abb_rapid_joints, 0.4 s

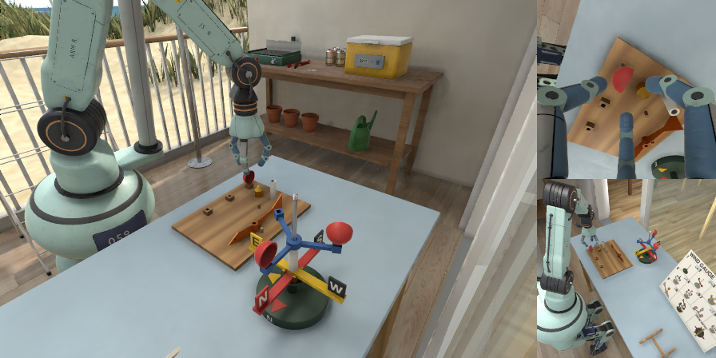R joints -50 12 120 -13 41 59, 243 303 852, 0 0 -100, 100 0 0, 51, tips 0 -34 147, 29 16 147, -29 17 147. Torso joints 155. Base. Camera 758 -238 1240, -55 66 -51, 78 63 -2
MoveAbsJ [-49.7,11.8,120.3,-12.9,41.1,58.9], vmax, fine, tool0;
g_MoveTo 50.9;
Set_thumb [0.0,-33.5,146.9];
Set_index [28.8,16.5,146.8];
Set_middle [-29.2,16.8,146.8];
Set_torso [155.0];
Set_base [0.0,0.0,0.0];

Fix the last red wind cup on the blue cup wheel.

MoveAbsJ [-49.5,13.9,121.0,-13.6,38.3,59.7], vmax, fine, tool0;
g_MoveTo 51.4;
Set_thumb [0.0,-33.5,147.1];
Set_index [29.2,16.4,146.7];
Set_middle [-29.1,16.8,146.6];
Set_base [0.0,0.2,0.0];
